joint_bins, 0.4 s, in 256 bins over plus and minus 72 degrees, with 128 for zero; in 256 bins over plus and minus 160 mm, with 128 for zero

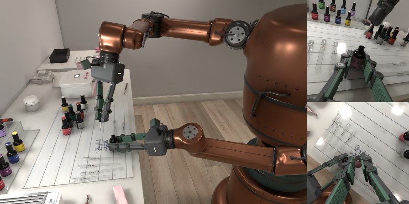R joints 25 91 -10 115 84 -76 -152, 592 -504 123, 32 3 -95, 10 -100 0, 16. L joints 61 -8 -71 61 -15 -15 63, 589 -449 26, 41 -88 -24, -91 -42 0, 28. Torso joints 258. Camera 1014 41 532, -70 -54 -48, -61 79 0

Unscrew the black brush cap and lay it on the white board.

81 128 162 133 115 158 126 0 128 128 128 128 128 128 128 0 128
